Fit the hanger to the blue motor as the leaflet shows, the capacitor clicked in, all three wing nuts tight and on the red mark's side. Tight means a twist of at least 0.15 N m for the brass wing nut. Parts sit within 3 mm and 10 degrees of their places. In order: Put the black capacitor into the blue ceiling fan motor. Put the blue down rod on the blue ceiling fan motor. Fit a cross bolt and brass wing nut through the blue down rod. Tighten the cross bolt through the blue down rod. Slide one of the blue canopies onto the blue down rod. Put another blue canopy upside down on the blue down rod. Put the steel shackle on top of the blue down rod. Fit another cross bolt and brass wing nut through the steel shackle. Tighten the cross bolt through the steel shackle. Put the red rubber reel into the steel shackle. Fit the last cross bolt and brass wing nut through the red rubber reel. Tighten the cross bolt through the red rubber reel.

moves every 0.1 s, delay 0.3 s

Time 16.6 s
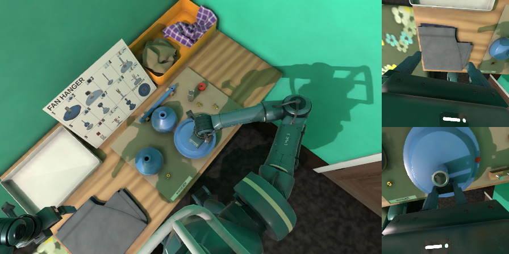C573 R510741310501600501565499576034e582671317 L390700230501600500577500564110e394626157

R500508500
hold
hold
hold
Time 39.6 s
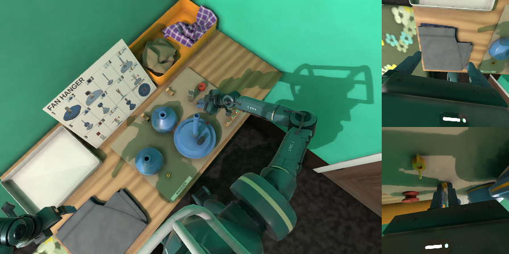C573 R507761361436574521469500405011e592683308 L390700230501600500577500564110e394626157

R517474514
R524473521
R525477521
R521481518
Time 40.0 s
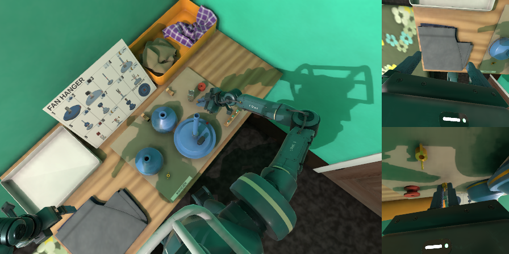C573 R509756362436574521469500405011e594680308 L390700230501600500577500564110e394626157

R514487513
R509491508
R505496504
hold
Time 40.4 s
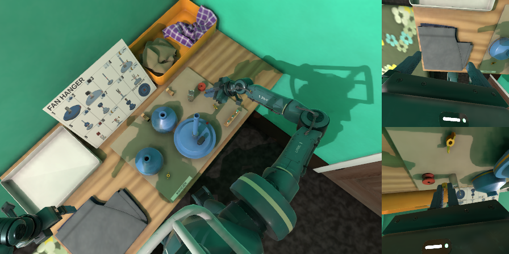C573 R518746370436574520469500405011e598676306 L390700230501600500577500564110e394626157

hold
R500500500
hold
hold
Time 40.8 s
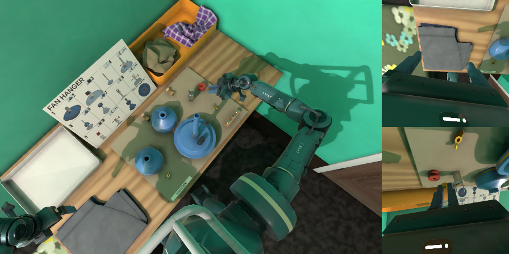C573 R521743372436574520469500405011e598675306 L390700230501600500577500564110e394626157

B500500499
B500499497
B500497493
B500495490
B500493487
B500493485
B500493483
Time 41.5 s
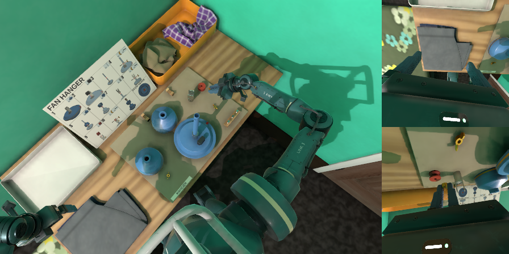C573 R523743373437574521468500405011e599675306 L391700232501600500578500563110e394626159

B500493484
B500493485
B499494487
B499495489
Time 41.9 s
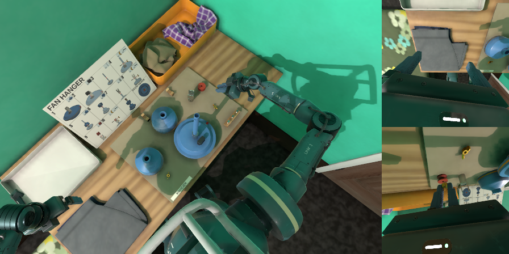C573 R531744374437574523465500406011e606675304 L394700238501600500580500560110e395626166

B500497493
hold
hold
hold
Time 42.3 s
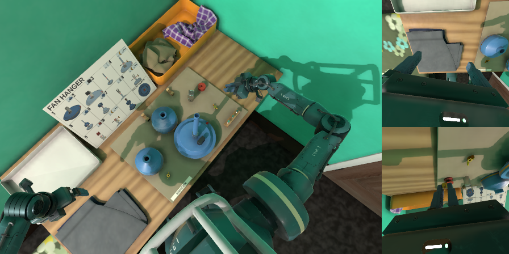C573 R541744374438574526461500408011e612675301 L398700245501600500583500556110e396626172

hold
hold
hold
hold
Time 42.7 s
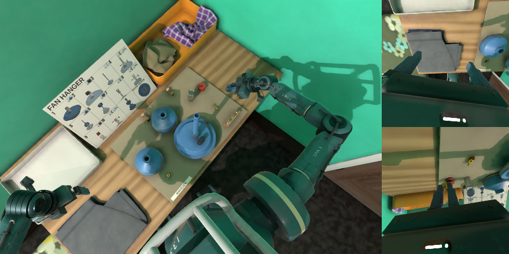C573 R542743375439574526460500408011e613675301 L398700246501600500583500556110e395626173

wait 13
L496500494502500502500
L491500486505500503500
L483500473509500506500
L477500465512500508500
L478500466512500508500
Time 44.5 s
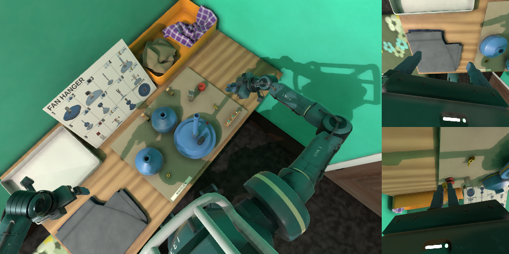C573 R542744375439574526460500408011e613675301 L398700245499600501583500556110e395627171

L482501472510500507500
L485501477508501507500
L484500476509501507500e516593484
L479500468511500508500e529584485
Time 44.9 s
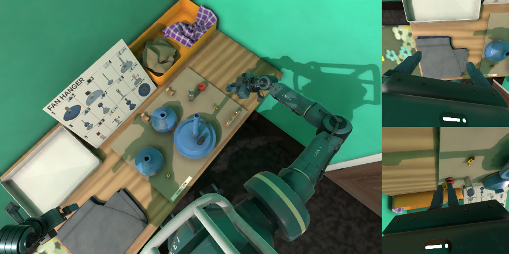C573 R542743374438574526460500408011e613675301 L391700234491599514583499556110e396645148

L474500459512499509500e540573483
L471499455513499510500e545564487
L470499454514499510500e547555492
L470499453515499511500e545546496
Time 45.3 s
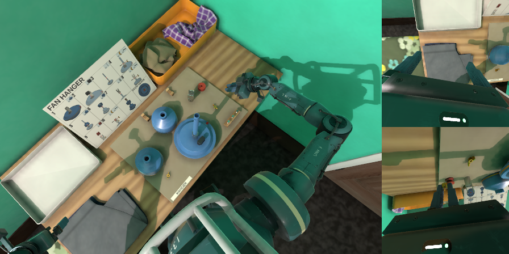C573 R542744375439574526460500408011e613675301 L382699222480593531584499555110e403684140

L471498454515499511500
L475498459513499510500
L479498466511500508500
L485498476508500506500
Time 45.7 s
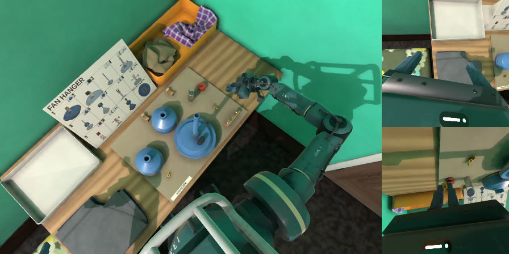C573 R542743375439574526460500408011e613675301 L372699206469583547583499556110e422708136

L490499484505499504500
L495499492502499503500
L497499497
hold
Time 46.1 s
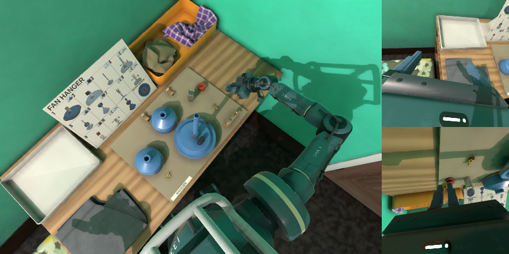C573 R542743375439574526460500408011e613675301 L362698189459567562583500556110e431716137

hold
hold
L499500493
L496500485
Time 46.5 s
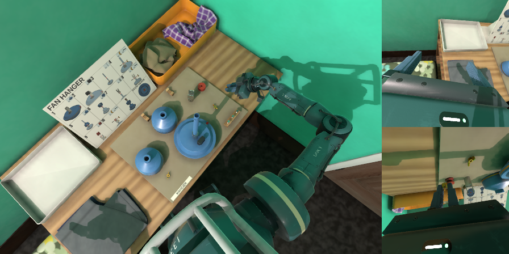C573 R542743375439574526460500408011e613675301 L360697187457565563583501556110e432717138

L493500472
L490500462
L490501461
L491501467501500500500
L493500476e500493493
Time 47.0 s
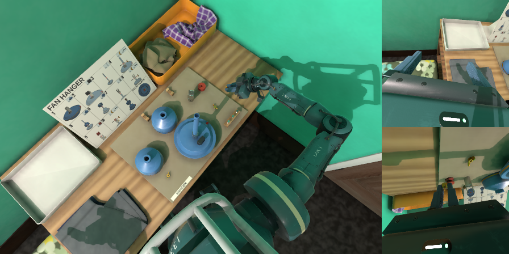C573 R542743375439574526460500408011e613675301 L358697181457565563583501556110e432716137

L496500484500500500500e502492491
L498500492e504493491
L499500497e504494492
L499500499
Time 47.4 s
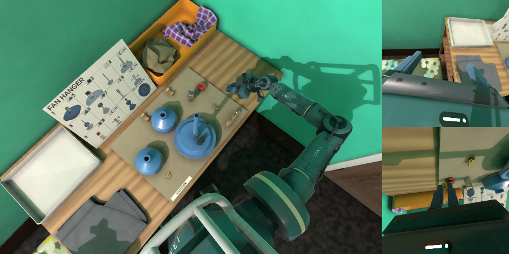C573 R542743375439574526460500408011e613675301 L355697167457564563583500556110e432714134

hold
hold
hold
L498500494501500501500
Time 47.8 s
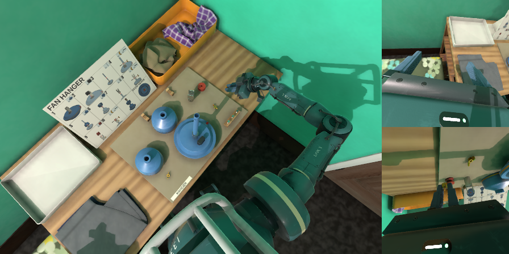C573 R542743375439574526460500408011e613675301 L354697165457565563583500556110e434712131

L496499486502500502500
L492499473505500503500
L490499464507500504500
L489499462507500505500
L491498468506500504500
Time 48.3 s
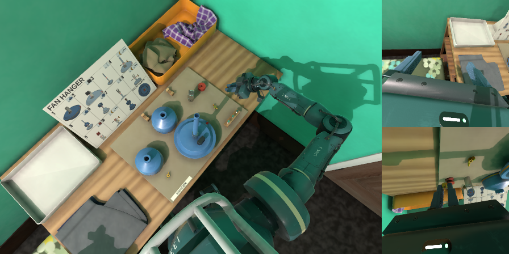C573 R542744375439574526460500408011e613675301 L353697162456563564583501556110e434712131

L493499477504500503500
L496500485502499502500
L497500492501499501500
L498499496
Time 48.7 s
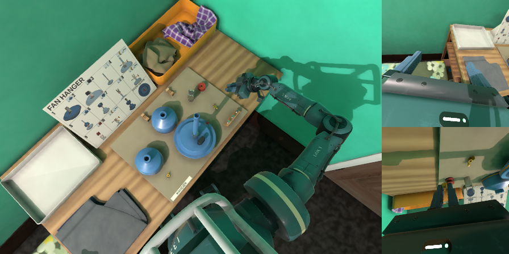C573 R542743375439574526460500408011e613675301 L349697147453554570583500556110e432710130

hold
L500500500
hold
hold
